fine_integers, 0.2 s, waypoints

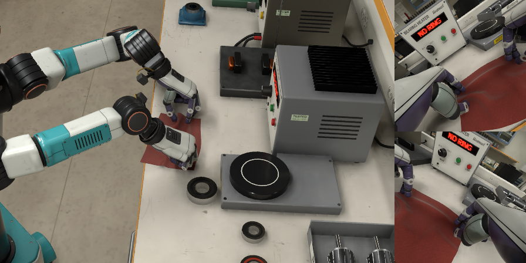R 565 340 15, -12 18 -98, 72 69 4, 1, tips 16 41 121, 24 60 122, 6 54 121, -9 31 78, -18 32 70. L 448 452 16, 11 -9 -99, -72 -69 -2, 22, tips 15 -29 122, 23 -65 123, 6 -67 123, -9 -31 79, -18 -32 70. Camera 1336 -419 1075, -51 54 -67, 69 72 5
56477,34001,1469,-11543,-27209,-1726,126,1574,4094,12147,2388,5994,12225,593,5446,12061,-900,3106,7846,-1801,3245,6998,44780,45153,1590,28462,-12236,2117,2208,1534,-2894,12226,2339,-6467,12303,639,-6736,12277,-891,-3117,7866,-1804,-3250,7007

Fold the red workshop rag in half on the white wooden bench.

56445,34138,714,-11531,-27178,-1597,4,1474,4394,12147,2388,5894,12225,593,5446,12261,-913,3085,7787,-1760,3291,7095,44845,45190,967,28392,-12194,2039,1344,1534,-3394,12226,2339,-5967,12203,639,-6236,12277,-929,-3113,7755,-1835,-3226,7096
